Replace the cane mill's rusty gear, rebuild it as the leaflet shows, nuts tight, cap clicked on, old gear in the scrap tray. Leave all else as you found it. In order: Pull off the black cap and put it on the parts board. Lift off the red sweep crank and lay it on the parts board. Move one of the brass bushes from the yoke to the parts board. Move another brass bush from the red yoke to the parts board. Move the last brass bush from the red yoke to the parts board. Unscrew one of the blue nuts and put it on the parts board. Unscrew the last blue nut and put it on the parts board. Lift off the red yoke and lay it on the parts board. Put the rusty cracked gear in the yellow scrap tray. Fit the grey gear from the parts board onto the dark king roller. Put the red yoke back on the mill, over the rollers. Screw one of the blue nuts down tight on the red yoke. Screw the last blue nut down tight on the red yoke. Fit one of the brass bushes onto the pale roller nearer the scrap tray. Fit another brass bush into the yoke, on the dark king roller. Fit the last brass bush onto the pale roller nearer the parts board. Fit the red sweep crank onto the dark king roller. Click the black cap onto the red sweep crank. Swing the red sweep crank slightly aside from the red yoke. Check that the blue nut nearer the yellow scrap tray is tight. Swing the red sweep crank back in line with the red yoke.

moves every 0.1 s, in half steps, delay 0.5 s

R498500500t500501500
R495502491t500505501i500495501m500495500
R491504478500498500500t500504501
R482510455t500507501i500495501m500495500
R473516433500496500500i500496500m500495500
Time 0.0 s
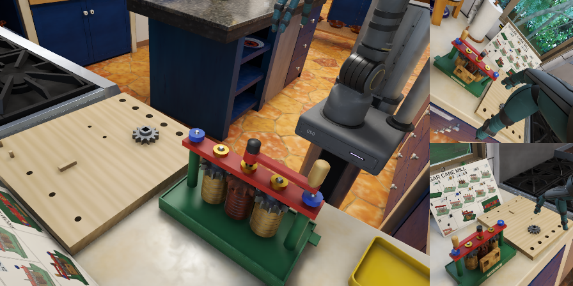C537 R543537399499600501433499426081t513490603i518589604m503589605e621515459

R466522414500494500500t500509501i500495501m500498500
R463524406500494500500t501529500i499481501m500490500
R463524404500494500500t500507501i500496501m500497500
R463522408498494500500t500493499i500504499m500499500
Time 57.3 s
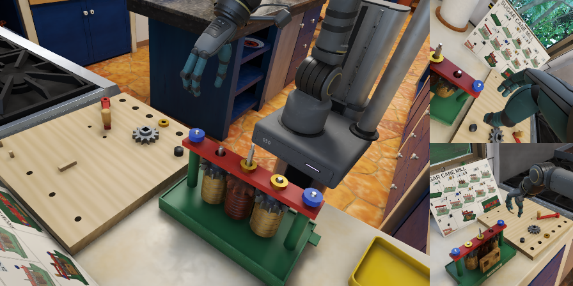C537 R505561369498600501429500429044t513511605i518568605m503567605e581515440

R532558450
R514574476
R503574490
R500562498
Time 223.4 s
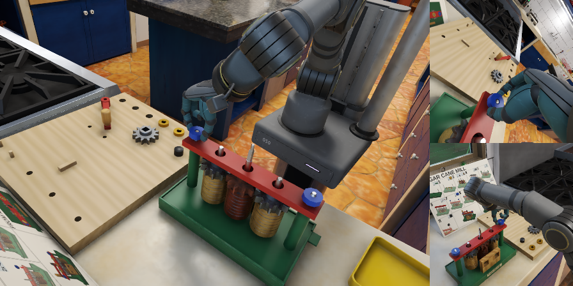C537 R500577357501600502431500573013t513521604i514558606m505536558e564528405

hold
hold
hold
hold
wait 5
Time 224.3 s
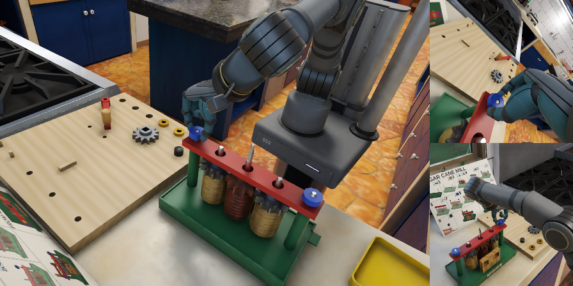C537 R500577357501600502431500573013t513521605i513558606m505537553e564528405

hold
R498500500500484500500
R498500500500454500500
R500500502500428500500
R500500502500414500500
R500500502500408500500
R500498500500404500500
R500498500498404500500
R500498500498404500500
R500500500498402500500
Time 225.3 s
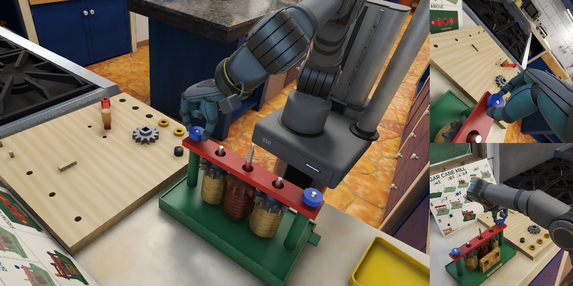C537 R500577357501600502421500561014t513521605i512557606m505537553e566524410

R500498500500406500500
R498498502500418500500
R498498502500432500500
R498498502500440500500
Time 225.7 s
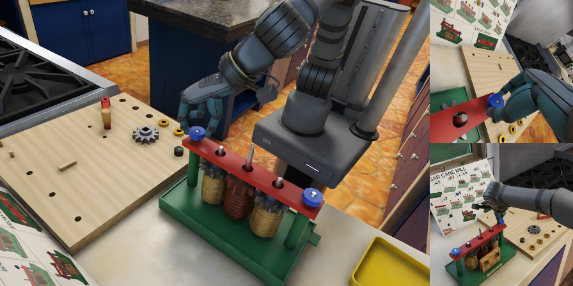C537 R501577357500600502400500502014t513521605i513557606m505537553e571518423

R498498500500440500500
R498500500500436500500
R498500500500424498500
R498500502500414498500
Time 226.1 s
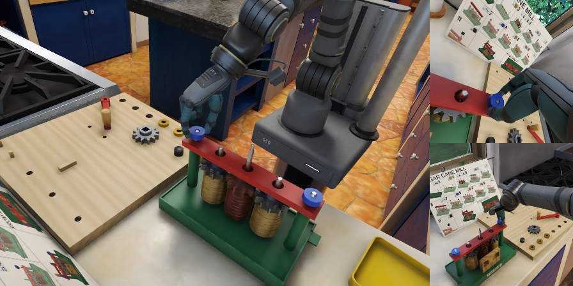C537 R501577357499600502415500448014t513521605i512557606m505537553e573516430

R498498500498404500500
R498498500498402500500
R498500500498400500500
R498500500500404498500
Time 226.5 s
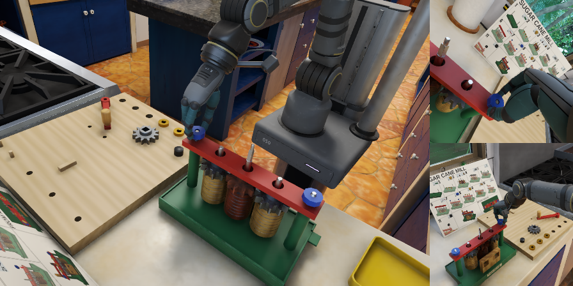C537 R501577358498600501440500420014t513521605i513557606m505537553e572516431

R500500502500408498500
R500500502500416498500
R498502502500420500500
R498502500500436500500
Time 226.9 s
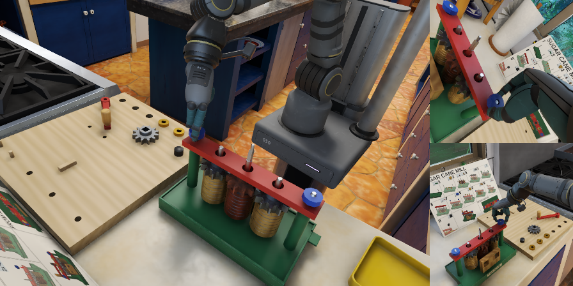C537 R501576358498600500490500401014t513521605i513557606m505537553e564519428

R498500500500462500500
R500500502
hold
hold
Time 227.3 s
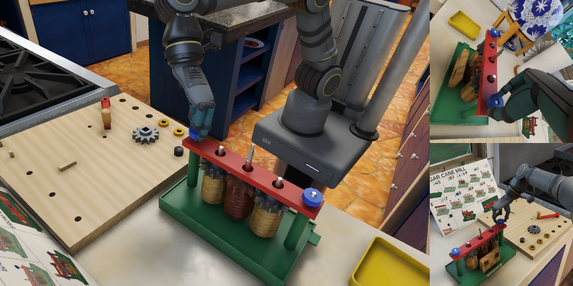C537 R500576358498600499539500408014t513521605i513557606m505537553e551525422

R498500500500500500500
hold
hold
hold
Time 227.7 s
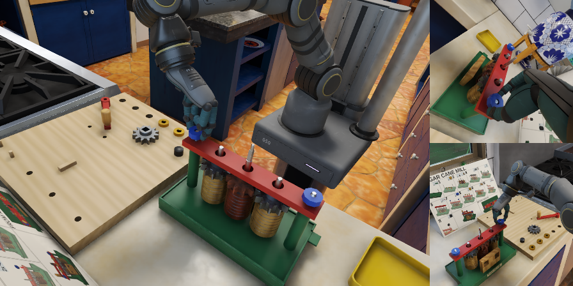C537 R500576358499600499569500427014t513521605i513557606m505537553e544531419

hold
hold
R500498500
R500496500
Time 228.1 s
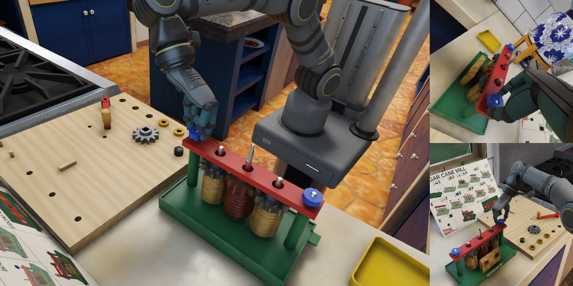C537 R500577358499600499569500427014t513521605i513557606m505537553e544531419

hold
R500496502
R500496502
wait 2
R498498500
R498496500
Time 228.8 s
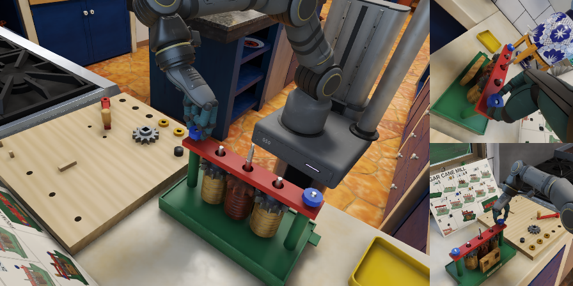C537 R500576358499600499569500427014t513521605i513557606m505537553e544531419

hold
hold
hold
hold
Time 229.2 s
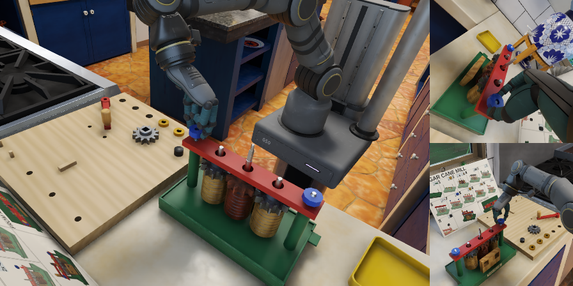C537 R500576358499600499569500427014t513521605i513557606m505537553e544531419

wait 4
R500502500
hold
R500504500
hold
R500504502
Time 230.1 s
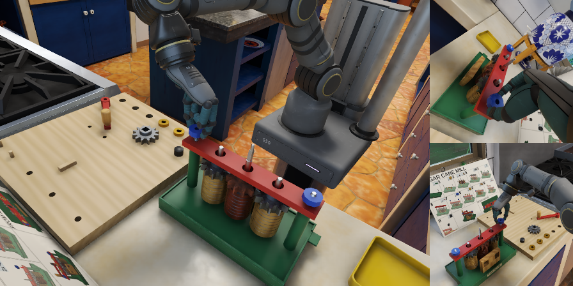C537 R500575358499600499569500427014t513521605i513557606m505537553e544531419

hold
hold
R498500500
hold
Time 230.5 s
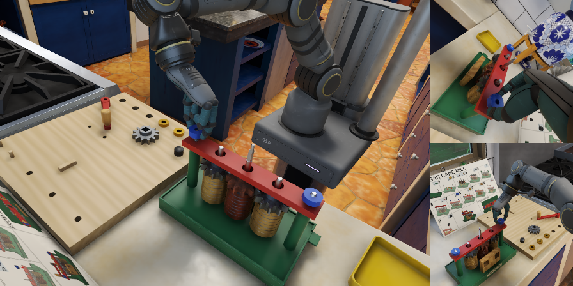C537 R500576358499600499569500427014t513521605i513557606m505537553e544531419

hold
Rt500508498i501491498m500500499
Rt500503499i500497499m500500499
Rt500499500i500501500m500500501
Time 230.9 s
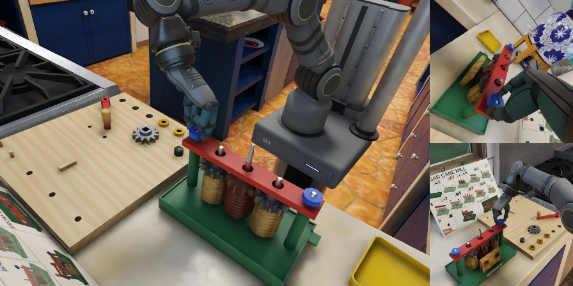C537 R500576358499600499569500427014t513521605i513557606m505537553e544531419

Rt500499500i500501500m500500501
Rt500498500i500502500
Rt500498500i500502500
Rt500496500i500504500m500500501
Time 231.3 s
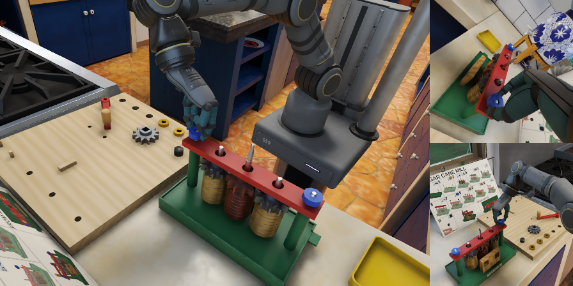C537 R500577358499600499569500427014t513521605i513557606m505537553e544531419

Rt500497500m500499504
Ri501501500m500499506
Rm500499506
Ri500499500m500500505
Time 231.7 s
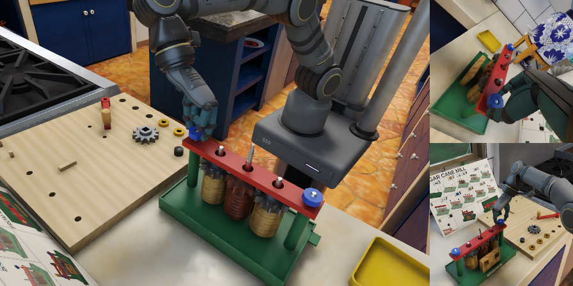C537 R500577358499600499569500427017t513519605i512560606m505537554e544531419

hold
Rt500501500
hold
hold
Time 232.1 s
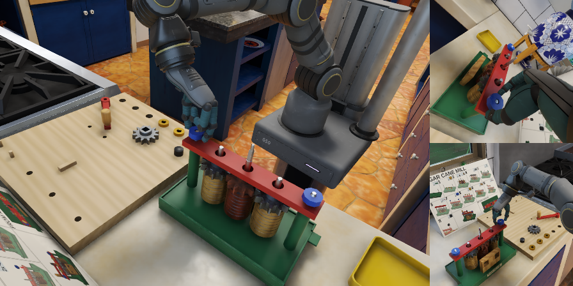C537 R500577358499600499569500427021t513516605i513563606m505536558e544531419

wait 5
R500500500500514500500
R500500500500538500500
R500498500500562500500
R502498502500572500500
R502498502500576500500
R500500502500576500500
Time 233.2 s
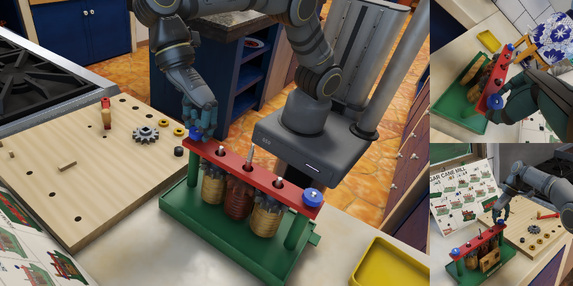C537 R500577358499600499569500427020t513517605i513562606m505536562e544531419

R500498500500576500500
R500498500500576500500
R500498500500574502500
R500500500500574502500
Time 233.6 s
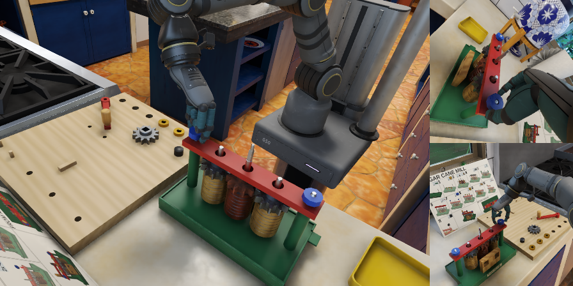C537 R500577358499600499544500410020t513517605i513562606m505536562e551525423

R500500500500576502500
R500498500500576500500
R498498500500572500500
R498498498500566500500
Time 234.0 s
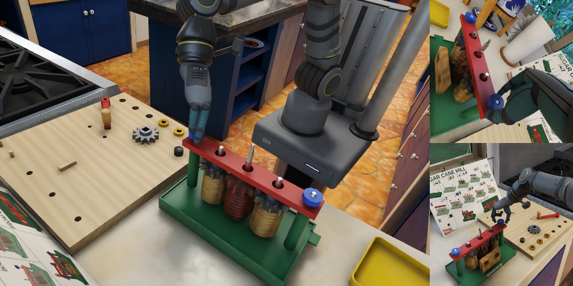C537 R501577358499600500499500400020t513517605i513562606m505536562e562519427

R498500498500562500500
R498500498500560500500
R498500500500562500500
R498498500500568500500
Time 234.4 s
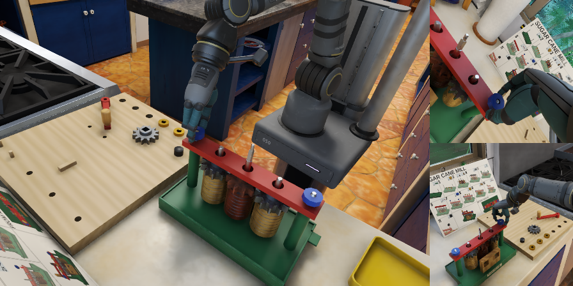C537 R501577358498600501454500411020t513517605i513562606m505536562e570516430

R498498500500574500500
R496500499500576502500
R496500501500578502500
R498500502500578500500
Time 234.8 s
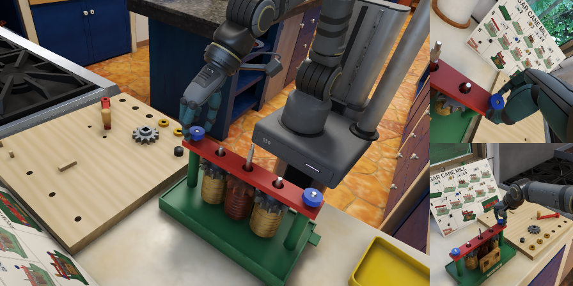C537 R501577358499600502424500435020t513517605i513562606m505536562e573516431

R498498500500576500500
R498500500502576500500
R498500500502576500500
R500502500500576500500
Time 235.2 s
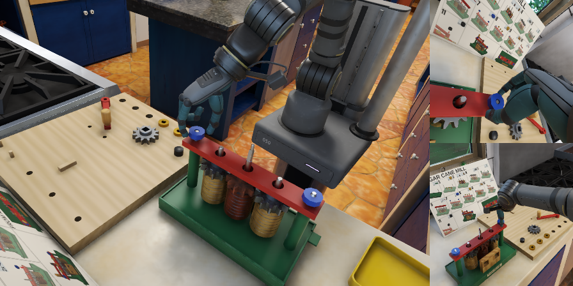C537 R501576357500600502404500473020t513517605i513562606m505536562e572517428

R500500500500576500500
R500500500500576500500
R500500500502560500500
hold
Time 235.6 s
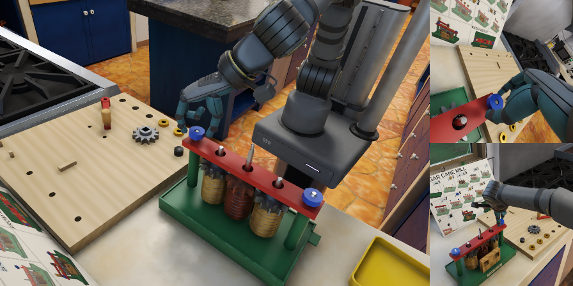C537 R500576357501600502402500519020t513517605i513562606m505536562e570519420

hold
R500500502500502500500
hold
hold
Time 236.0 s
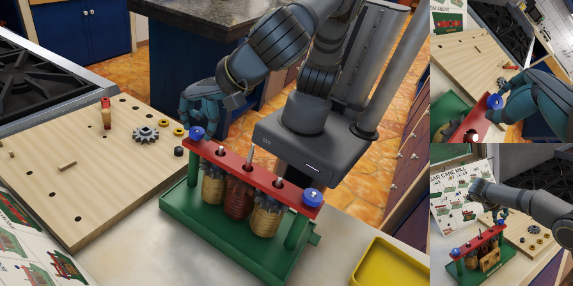C537 R500576357501600501421500562020t513517605i513562606m505536562e565525409

hold
Rt499504500i500495500
Rt499506500i500493500
Ri500493500
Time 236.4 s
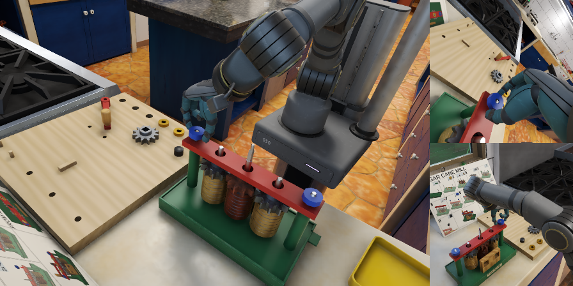C537 R500577357501600502431500573020t513517605i513562606m505536562e564528405

Rt500505500i500498500
Rt501504499i501494498
Rt501508498i501490497m500500499
Rt501511497i502486496m500500497
hold
Rm500500497
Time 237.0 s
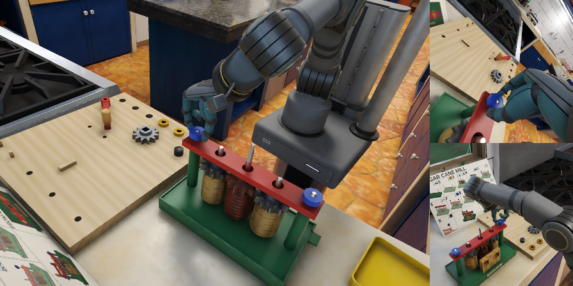C537 R500577357501600502431500573015t512520605i512559606m505536562e564528405

Rm500500497
hold
hold
Rm500500497
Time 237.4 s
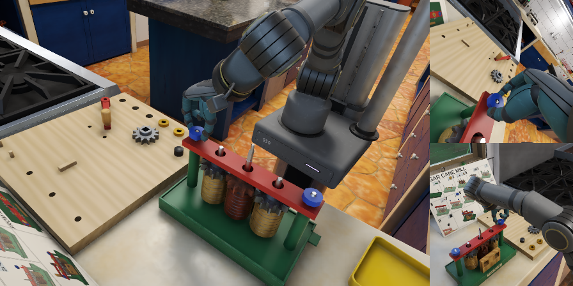C537 R500577357501600502431500573013t513521605i513558605m505536560e564528405

hold
hold
Rm500501498
hold
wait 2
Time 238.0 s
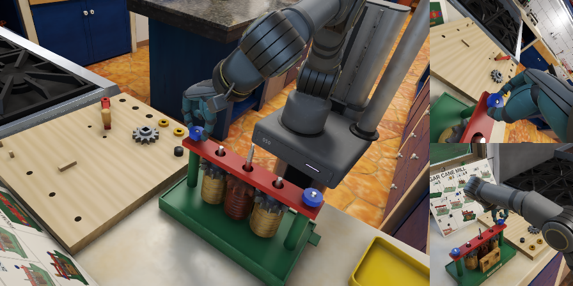C537 R500577357501600502431500573013t513521605i513558605m505536555e564528405

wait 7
R498498500500492500500
R498498500500468500500
R498498502500440500500
R500498502500422500500
R500500502500412500500
R500498502498408500500
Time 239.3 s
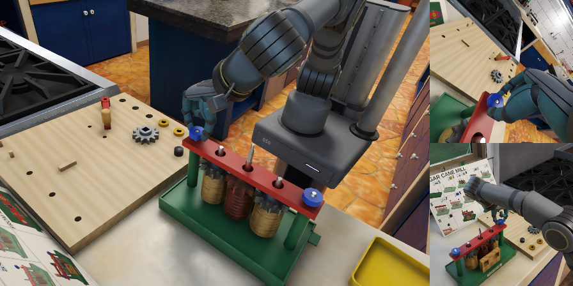C537 R500577357501600502431500573014t513521605i513558605m505537553e564528405

R500498500498404500500
R500498502498402498500
R500498500500402500500
R500498500500402500500
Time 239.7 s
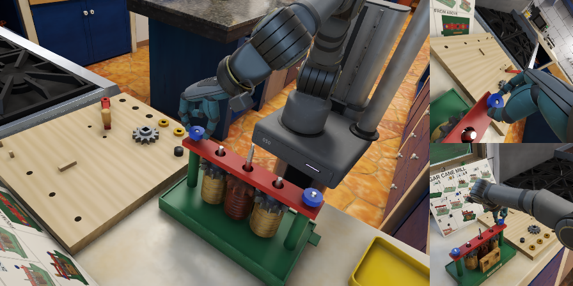C537 R500577357501600502410500544014t512521605i513557605m505537553e567523412

R500498500500412500500
R498498502498426500500
R498498500498436500500
R498498500498440500500
